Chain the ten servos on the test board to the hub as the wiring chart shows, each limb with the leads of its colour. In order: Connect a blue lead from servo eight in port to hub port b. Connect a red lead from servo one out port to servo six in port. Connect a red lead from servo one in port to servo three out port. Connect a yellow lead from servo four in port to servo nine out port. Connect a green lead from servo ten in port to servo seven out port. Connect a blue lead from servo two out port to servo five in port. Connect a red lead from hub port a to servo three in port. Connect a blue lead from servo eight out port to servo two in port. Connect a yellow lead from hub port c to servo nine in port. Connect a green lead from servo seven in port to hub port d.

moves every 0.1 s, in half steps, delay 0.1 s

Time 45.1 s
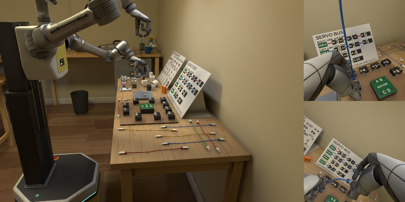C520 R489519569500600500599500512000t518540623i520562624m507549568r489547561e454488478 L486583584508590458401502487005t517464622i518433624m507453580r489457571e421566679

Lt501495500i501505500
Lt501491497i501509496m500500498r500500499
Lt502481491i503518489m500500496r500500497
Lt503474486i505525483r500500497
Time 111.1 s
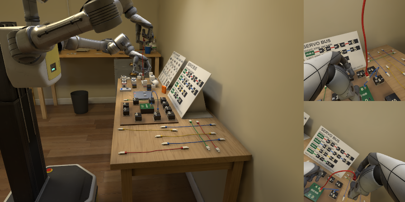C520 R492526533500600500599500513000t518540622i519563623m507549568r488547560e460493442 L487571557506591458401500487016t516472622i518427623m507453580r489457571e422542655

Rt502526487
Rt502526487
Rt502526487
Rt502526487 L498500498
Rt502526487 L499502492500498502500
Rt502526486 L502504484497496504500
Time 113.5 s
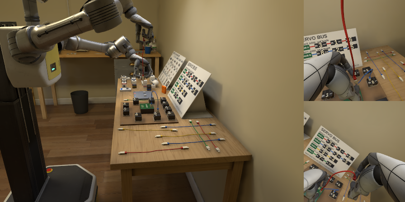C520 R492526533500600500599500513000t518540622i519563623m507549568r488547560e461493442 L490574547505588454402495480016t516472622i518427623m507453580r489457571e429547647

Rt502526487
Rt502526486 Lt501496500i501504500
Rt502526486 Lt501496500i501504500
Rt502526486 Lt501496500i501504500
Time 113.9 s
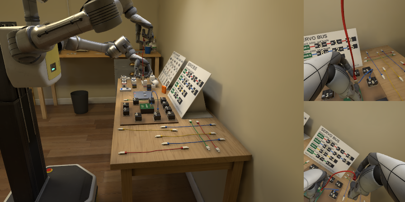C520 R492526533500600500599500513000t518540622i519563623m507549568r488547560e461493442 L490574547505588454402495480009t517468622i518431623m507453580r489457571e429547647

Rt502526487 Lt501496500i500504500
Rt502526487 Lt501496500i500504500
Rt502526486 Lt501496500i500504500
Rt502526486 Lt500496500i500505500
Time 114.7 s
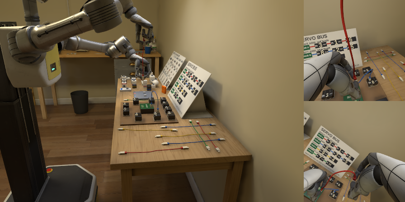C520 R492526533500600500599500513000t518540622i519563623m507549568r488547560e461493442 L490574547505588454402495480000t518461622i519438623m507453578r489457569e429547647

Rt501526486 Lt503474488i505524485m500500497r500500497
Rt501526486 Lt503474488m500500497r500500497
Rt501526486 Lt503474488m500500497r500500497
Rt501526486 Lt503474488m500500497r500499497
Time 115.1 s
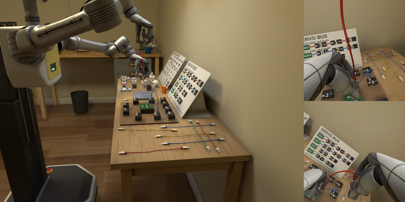C520 R492526533500600500599500513000t518540622i519563623m507549568r488547560e461493442 L490574547505588454402495480000t518461622i519438623m507453574r489457566e429547647

Rt501526486 Lt503474488m500500497r500499497
R498500500t501526486 L500498500t503475488m500500497r500499497
R506506503502500500500t501526486 L505500507t503475487m500499497r500499498
R515516508506500501500t501526486 L514502518t503475487
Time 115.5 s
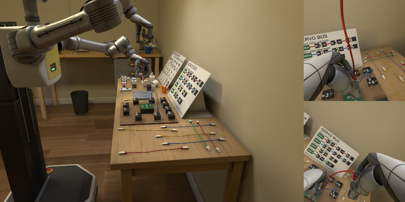C520 R492526533500600500599500513000t518540622i519563623m507549568r488547560e461493442 L490574547505588454402495480000t518461622i519438623m507453570r489455562e429547647

R528532516512502502500t501526486 L528504534502500500500t503475488r500498499
R544546522516502502500t501526486 L540506548t503475488
R557562530520502503500t501526487 L552508561504500499500t503475488
R562570534522502503500t501526487 L560508568t503475488e483486522
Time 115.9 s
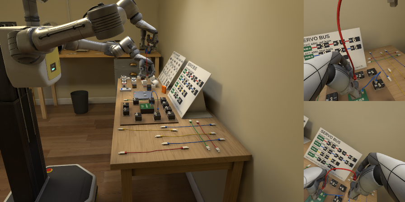C520 R500534538499600508599500512000t518540622i519563623m507549568r488547560e463499442 L497576555505589455402495480000t518461622i519438623m507452568r489453560e427546650

R564574535524504501500t501526486 L563508571504502499500t503475488e485482520
R566574535526504501500t501526486 L563508575t503475488e488484517
R568574535526504501500t501526486 L563508573504500497500t503475488e493492509
R566574535526502501500t501526487 L561510571504500497500t503475488e495496505
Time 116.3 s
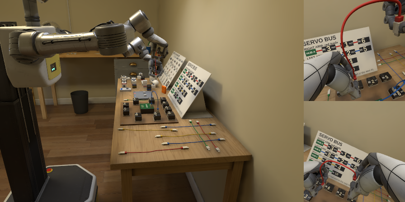C520 R513549546496597524600501510000t518540622i519563623m507549568r488547560e466513445 L510578570505590457402496481000t518461622i519438623m507452568r489453560e424543654

R560574532524502501500t501526487 L556518564t503475488e500498500
R551576527520504501500t501526487 L549530557502500498500t503475488
R536576519514504500500t501526486 L535550541t503475487
R523576513510502499500t501526486 L521570527502500498500t503475487
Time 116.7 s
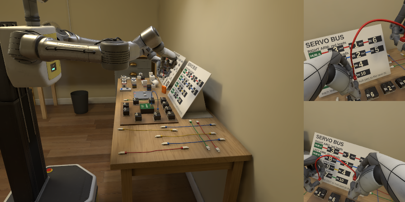C520 R525564553495593537600502508000t518540622i519563623m507549568r488547560e467527449 L522583583505591459402497481000t518461622i519438623m507452568r489453560e423542655

R511574506t501526487e497554510 L509586511t503475487
R502568500504500499500t501526487e496544503 L502592502t503475488
R498554498t501526487 L496588497t503475488
R498536498t501526487 L496574497t503475487
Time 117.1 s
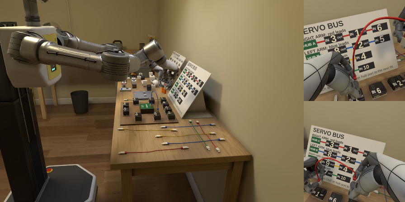C520 R528579554495591541600502508000t518540622i519563623m507549568r488547560e467538450 L524601586505591459402497482000t518461622i519438623m507452568r489453560e422551653

R498520498t501526487 L496556497t503475487
Rt501526487 L496542497t503475487
Rt501526486 L498524498t503474487e501512492
Rt501526486 L498514498t503474487
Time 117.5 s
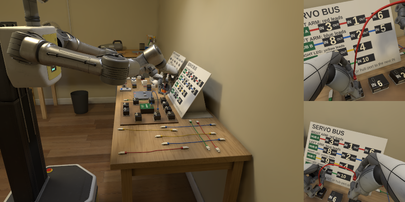C520 R528583554495591541600502508000t518540622i519563623m507549568r488547560e466542450 L523612586505591459402498481000t518461622i519438623m507452568r489453560e421559651

Rt501526487 Lt503475487
Rt501526487 Lt503475487
Rt501526487 L498498500t503475487i505524485
Rt501526487 Lt503474487
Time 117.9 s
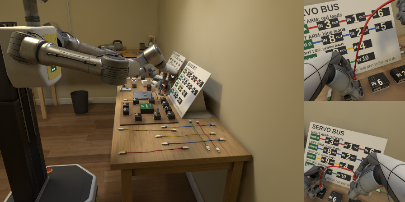C520 R528583554495591541600502508000t518540622i519563623m507549568r488547560e466542450 L524614586506591459402498481000t518461622i519438623m507452568r489453560e421559650

Rt501526487 L498500500t503474487
Rt501526486 L498506500500494498500t503474487
Rt501526486 L498514502500490498500t503474487
Rt501526487 L496518499t503474487
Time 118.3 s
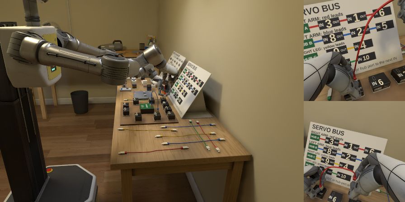C520 R528583554495591541600502508000t518540622i519563623m507549568r488547560e466542450 L524615586507591460402498479000t518461622i519438623m507452568r489453560e420560650

Rt501526487 L496516499t503474487
Rt501526487 L496516497t503474487
Rt501526487 L498516498t503475487
Rt501526487 L498516498t503475488
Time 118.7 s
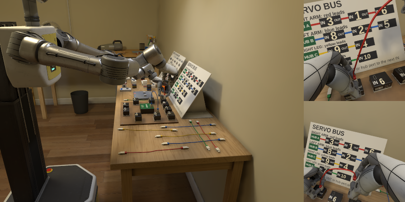C520 R528582554495591541600502508000t518540622i519563623m507549568r488547560e466542450 L524617587509591460403499477000t518461621i519437623m507452568r489453560e420563650

Rt501526486 L497518496t503475488
Rt501526486 L497518496t503475488
Rt501526487 Lt503475488
Rt501526487 L497516496t503475488
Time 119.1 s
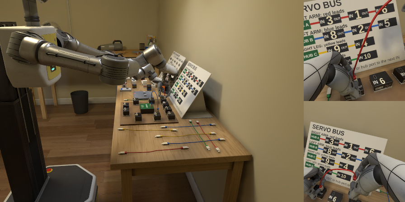C520 R528583554495591541600502508000t518540622i519563623m507549568r488547560e466542450 L524618587509591460403499477000t518461621i519437623m507452568r489453560e420563649

Rt501526487 L496512497t503475488
Rt501526487 Lt503475488
Rt501526487 Lt503475488
Rt501526486 Lt503475488
Rt501526486 Lt502475488
R498500500t501526487 Lt502475488
Rt501526487 L496506497t502475488
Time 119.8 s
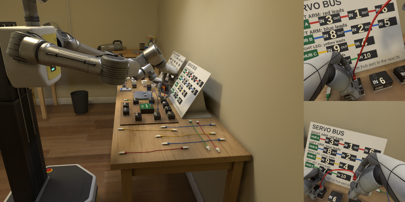C520 R528583554495591541600502508000t518540622i519563623m507549568r488547560e466542450 L524618587509591460403499477000t518461621i519437623m507452568r489453560e420564649

Rt501526487 L496502497t502482493i504518491
Rt500526487 Lt500495498i501506498
Rt500526486 Lt500501500i500499500
Rt500526486 L494500497
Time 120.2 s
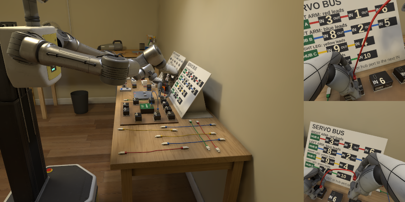C520 R528583554495591541600502508000t518540622i519563623m507549568r488547560e466542450 L524618587508591460403499477001t518462621i519437623m507452568r489453560e420563649

Rt500526487 L494498499i500501500
R498498498t500526487 L495488505i500501500
R498498500t500526487 L496476514t500502500i500499500
R497498504t500526486 L495460524t499507500i500494499m500501502r500501502
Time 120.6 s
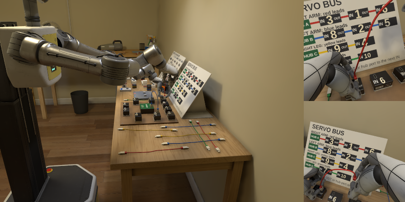C520 R528583554495591541600502508000t518540622i519563623m507549568r488547560e466542450 L523617587508591460403498477003t518462621i518435624m507452568r489453560e419563650

R494498511t500526486 L494444531i499493499m500501506r500501505
R493498525t500526487 L493430539t499505501i499495500m500500506r500501506
R493500541t500526487 L492418545m500500507r500501506
R493502556t500526487 L491410551m500500506r500501505e490434533
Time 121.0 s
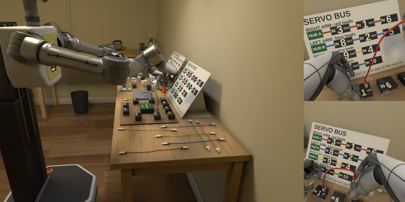C520 R527583558495591541600502508000t518540622i519563623m507549568r488547560e466542452 L523605595509591460403499477012t516469622i518428623m507453574r489455566e417556655

R490508561t500526487 L493404554r500502504e488426533
R491524553t500526486 L491410557
R491544539t500526486 L490422561
R495570524t500526487e492540531 L490436563m499500501
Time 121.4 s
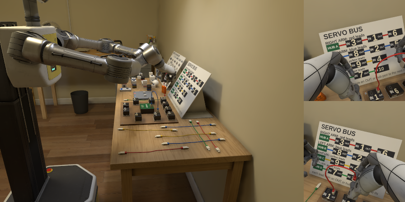C520 R526587570495591541600502508000t518540622i519563623m507549568r488547560e467544463 L521587606509591460403499477013t516470622i518428623m507453579r489457571e413542663

R497588510t500526487e489548523 L492450563
R498592502t500526487 L493462556m500500501
R496584497t500526487 L493476541
R498566498500502498500t500526487 L493484521
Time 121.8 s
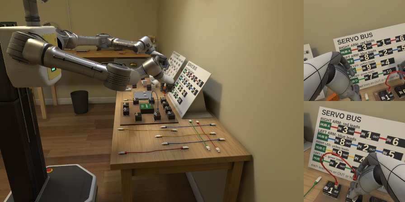C520 R525604573495591541600502508000t518540622i519563623m507549568r488547560e465553467 L520578619508591460403499477013t516470622i518428623m507453580r489457571e408534667

R498548498t500526487 L497492510
R498532498t500526486 L498496502
R499520496t500526486
Rt500526487
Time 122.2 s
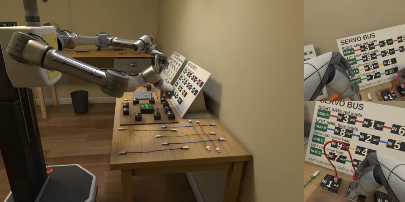C520 R526614572495591541600502508000t518540622i519563623m507549568r488547560e463560469 L519577621508591460403499477013t516470622i518428623m507453580r489457571e406532669

Rt500526487
Rt500526487
Rt500526487
R496500497t500526487
R495506495500502500500t500526487
R495512493500504500500t500526487
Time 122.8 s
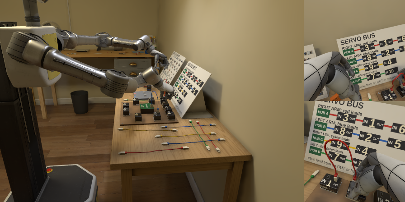C520 R525615572496591541600501507000t518540622i519563623m507549568r488547560e462562469 L519577621508591460403499477013t516470622i518428623m507453580r489457571e406532669

R497514494500504500500t500526487
R497514496t500526487
R496514497t500526487
R496514499t500526487
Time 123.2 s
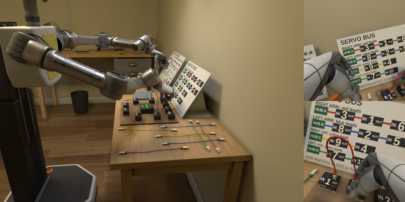C520 R525617572497591541600501505000t518540622i519564623m507549568r488547560e461563469 L519577621508591460403499477013t516470622i518428623m507453580r489457571e407532668

R496516499500500502500t500526487
R496516499t500526487
R496518497t500526488
Rt500526488
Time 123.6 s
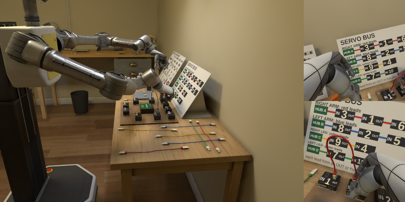C520 R525617572497591541600501505000t518540621i519564623m507549568r488547560e461563469 L519577621508591460403499477013t516470622i518428623m507453580r489457571e407533668

Rt500526488
Rt503526488
R494516499t503526488
Rt503526488
Rt503526488
Rt503526488
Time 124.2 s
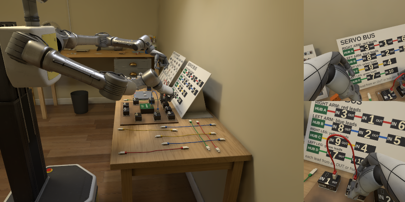C520 R526617572497591541600501505000t518540621i519564622m507549568r488547560e461564469 L519577621508591460403499477013t516470622i518428623m507453580r489457571e407533668

Rt503526488
Rt503526488
R496518499t503526488
Rt503526488
Rt503526488
Rt503526488
R496518499t503526488
Rt503526488
Rt503526488
Rt503526488
Rt503526488
Rt503526488
Rt503526488
R496520499t503526488
Rt503526488
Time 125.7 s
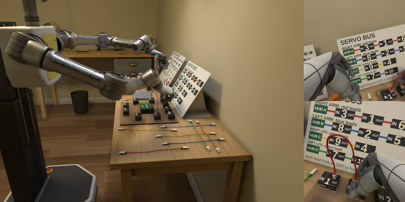C520 R526617572497591541600501505000t518540621i519564622m507549568r488547560e461564470 L519577621508591460403499477013t516470622i518428623m507453580r489457571e407533668

Rt503526488
Rt503526488
R494508499t503526488 L497496496
R494500499t503526488 L491496489
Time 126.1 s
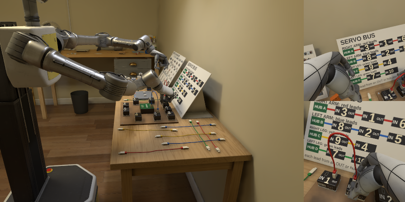C520 R526619572497591541600501505000t518540621i519564623m507549568r488547560e461564470 L519577621508591460403499477013t516470622i518428623m507453580r489457571e407533668

R496494499t502519492i503482490 L483494480t500501500
R496492499t500505498i501494498 L468490464500502500500
Rt500500499i498500500 L454484448500504500500t500501500
R496492497t500499500 L442482432500506500500
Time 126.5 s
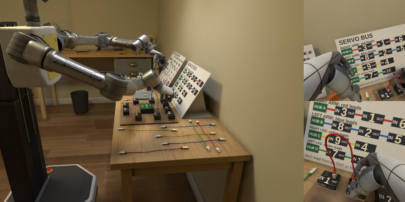C520 R526618572496591541600502505000t518541622i523564623m507549568r488547560e461564470 L516576617508591460403499477013t516470622i518428623m507453580r489457571e405532669

R497492496 L435480423500506498500t500501500i500499500
R497486490i500498499 L434482419498508500500e491496505
R500476484t500499500i500500499 L434482419498508500500t500501500
R501462474t499494499i499503498m500500501 L432480419
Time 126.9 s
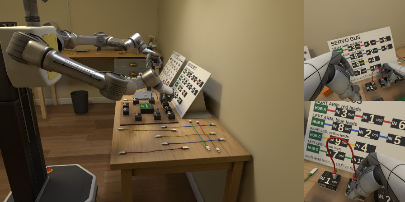C520 R525617571496591541600502505002t518539622i519566624m507549568r488547560e461563469 L504573603508591459402500481015t516471622i518427623m507453580r489457571e402532671

R502448466t499491500i499506499m500499506r500498505 L434482421500506500500t500501500i500499500
R503434458i499505501r500499505 L441484428498506502500
R506424452m500500506r500499506e514450455 L451486441498506502500
R507412448m500500506r501499505e514440451 L465490457
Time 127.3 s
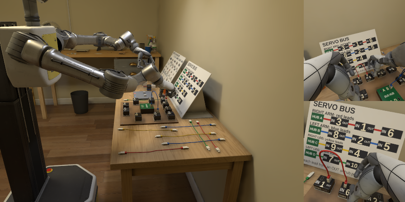C520 R526607565497591541600501505012t517531621i518571623m507548573r489545564e463559462 L491569587507591459401500485016t516472622i518426623m507453580r489457571e402532671

R507406444500498500500m500499506r501499505e511438447 L477494473500504500500
R506416442498492498500r500498504 L490496487
R506432440495486495500r500499502
R506454440493480493500
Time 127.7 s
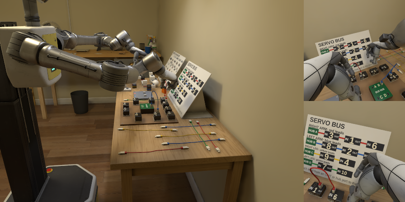C520 R528590554497591540600500507013t516530622i518572624m507547579r489544570e465547450 L486568582506591458401500487016t516472622i518426623m507453580r489457571e403533670

R508472437489472489500 L498498498
R509486435490468487500
R506490436488466484500
R506494436488466484500
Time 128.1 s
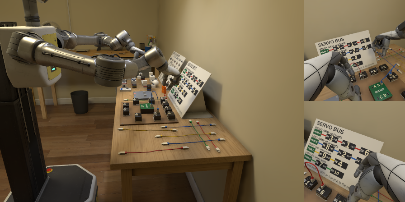C520 R530583542497594534597494525013t516530622i518572624m507547580r489543571e463540439 L486568581505591458401500487016t516472622i518426623m507453580r489457571e403532670

R506494436488464484500e488464456
R506494436490464487500
R506492436490466487500
R506492436488466484500
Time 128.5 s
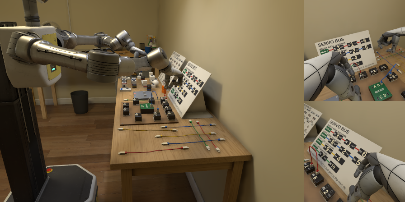C520 R531583529501597525586487549013t516530622i518572624m507547580r489543571e460533428 L486568581505591458401500487016t516472622i518426623m507453580r489457571e403532670

R506494436488464484500
R506492438488464484500
R506494436488466486500
R507496434488466484500
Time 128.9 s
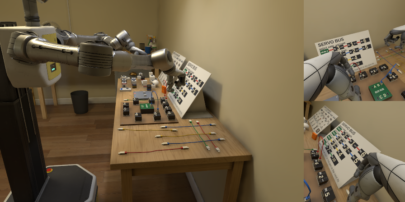C520 R533582515506598518570483570013t516530622i518572624m507547580r489543571e456526421 L486568581505591458401500487016t516472622i518426623m507453580r489457571e403532670

R507500432488464484500
R505510428488464484500
R506520424488466486500
R509532416486466486500
